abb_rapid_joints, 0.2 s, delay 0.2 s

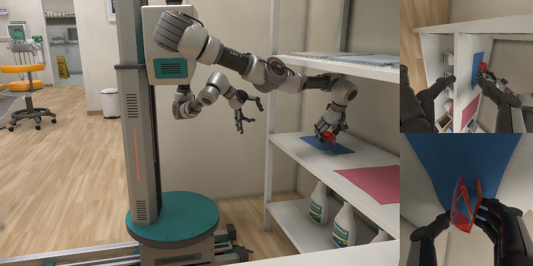R joints 61 -12 -47 29 58 -78 -166, 686 43 42, -10 40 -91, -97 -25 0, 42, tips 0 -33 145, 23 30 146, 0 27 146, -23 21 147. L joints -6 7 -63 127 -51 -97 -120, 385 88 133, 74 17 -64, 63 14 76, 40, tips 0 30 145, 23 -102 129, 0 -28 146, -23 -102 129. Torso joints 531. Base. Camera 198 -1324 477, -5 96 -29, 100 4 -3
T_ROB_R: MoveAbsJ [61.1,-12.3,-47.0,29.2,58.5,-78.3,-165.7], vmax, fine, tool0;
T_ROB_R: g_MoveTo 42.2;
T_ROB_R: Set_thumb [0.0,-32.5,144.8];
T_ROB_R: Set_index [23.0,29.8,146.4];
T_ROB_R: Set_middle [0.0,27.3,146.3];
T_ROB_R: Set_ring [-23.0,21.0,146.6];
T_ROB_L: MoveAbsJ [-6.5,7.5,-63.4,126.9,-51.0,-97.1,-120.2], vmax, fine, tool0;
T_ROB_L: g_MoveTo 40.2;
T_ROB_L: Set_thumb [0.0,30.0,144.5];
T_ROB_L: Set_index [23.0,-102.5,128.9];
T_ROB_L: Set_middle [0.0,-27.9,146.4];
T_ROB_L: Set_ring [-23.0,-102.5,128.8];
Set_torso [531.0];
Set_base [0.0,0.0,0.0];

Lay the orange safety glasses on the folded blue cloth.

T_ROB_R: MoveAbsJ [61.9,-13.5,-47.7,25.8,59.1,-76.7,-167.1], vmax, fine, tool0;
T_ROB_R: g_MoveTo 27.6;
T_ROB_R: Set_thumb [0.0,-23.8,143.0];
T_ROB_R: Set_index [23.0,25.0,145.5];
T_ROB_R: Set_middle [0.0,23.0,145.3];
T_ROB_R: Set_ring [-23.0,16.1,144.7];
T_ROB_L: MoveAbsJ [-6.5,7.5,-63.4,127.0,-50.9,-97.1,-120.3], vmax, fine, tool0;
T_ROB_L: g_MoveTo 40.7;
T_ROB_L: Set_thumb [0.0,30.1,144.3];
T_ROB_L: Set_index [23.0,-102.6,128.8];
T_ROB_L: Set_middle [0.0,-28.4,146.5];
T_ROB_L: Set_ring [-23.0,-102.6,128.8];
Set_base [0.1,0.1,0.0];
